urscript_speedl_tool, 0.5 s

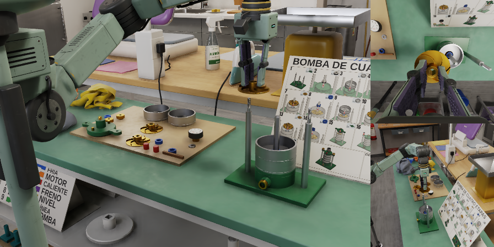R 153 237 905, -1 100 0, 81 0 -58, 21. Base. Camera 495, -1 36 93, 100 4 0

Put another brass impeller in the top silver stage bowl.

speedl(in_tool([-0.021, 0.121, 0.063, 0.00, 0.01, 0.06]), a=5)
rq_move(224)
set_base([0.000, 0.000, 0.000])
